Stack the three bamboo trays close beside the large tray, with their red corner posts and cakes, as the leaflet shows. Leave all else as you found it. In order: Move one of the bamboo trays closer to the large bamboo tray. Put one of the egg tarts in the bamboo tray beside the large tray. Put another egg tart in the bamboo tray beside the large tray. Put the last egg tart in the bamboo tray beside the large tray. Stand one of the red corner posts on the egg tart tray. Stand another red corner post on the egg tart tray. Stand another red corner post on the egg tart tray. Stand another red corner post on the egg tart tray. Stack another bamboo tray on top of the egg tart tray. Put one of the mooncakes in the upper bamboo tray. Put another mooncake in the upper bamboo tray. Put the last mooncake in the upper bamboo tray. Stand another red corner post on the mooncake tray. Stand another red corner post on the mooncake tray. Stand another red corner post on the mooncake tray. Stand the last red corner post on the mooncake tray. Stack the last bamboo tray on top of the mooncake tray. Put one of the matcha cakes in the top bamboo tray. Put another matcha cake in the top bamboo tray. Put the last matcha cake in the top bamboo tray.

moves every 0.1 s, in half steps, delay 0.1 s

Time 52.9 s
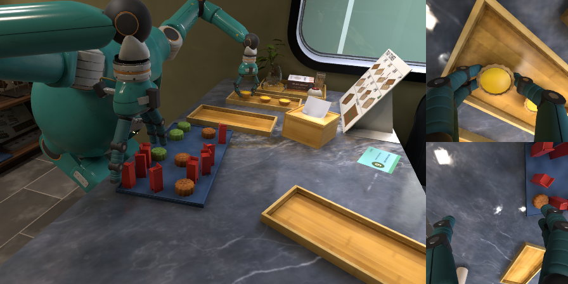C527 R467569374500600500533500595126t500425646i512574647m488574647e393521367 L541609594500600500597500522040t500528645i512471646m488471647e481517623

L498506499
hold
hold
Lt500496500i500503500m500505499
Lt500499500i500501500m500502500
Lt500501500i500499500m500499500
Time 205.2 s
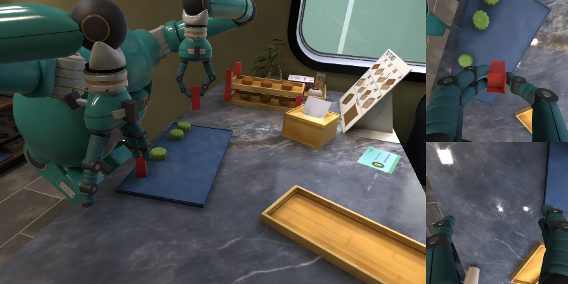C527 R461569359500600500533500595126t500425646i512574647m488574647e388522351 L491564465500600499598500520019t500518645i512482647m488482646e525515532

L559500570500478500500
L561500571500478500500
L564500568500480500500
L566502564502480501500e484508581
L568502565502478501500
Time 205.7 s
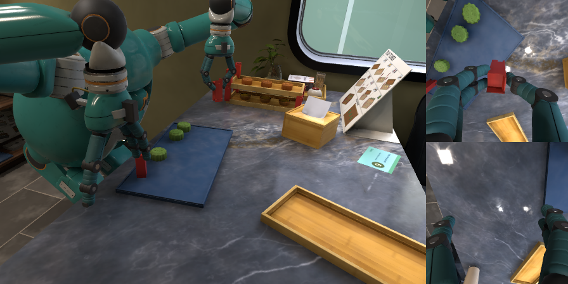C527 R461569359500600500533500595126t500425646i512574647m488574647e388522351 L509565484499600499592501539019t500518645i512482647m488482646e523518557

L566500564500478500500
L566500564500480500500
L568498565500480500500
L566500564500478500500
L566502564501478498500
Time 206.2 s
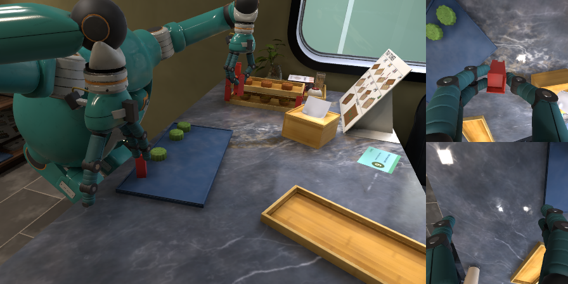C527 R461569359500600500533500595126t500425646i512574647m488574647e388522351 L527565502499600498582502557019t500518645i512482647m488482646e516522575

L566502564501478498500
L565500562498480499500
L565500562500480500500e478500531
L567500563500478500500
L568500565500478500500
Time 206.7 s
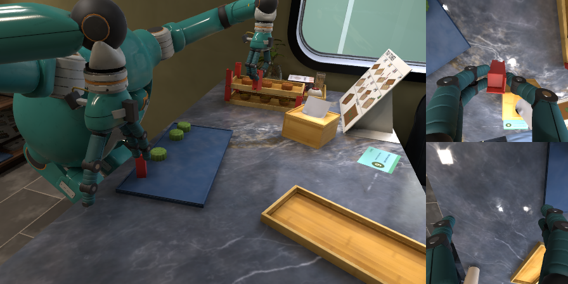C527 R461569359500600500533500595126t500425646i512574647m488574647e388522351 L545565519499600497569503572019t500518645i512482647m488482646e510523585

L567500567500480500500
L565500566500480500500
L564500563500478500500
L566500564500478500500
L568500565501478498500
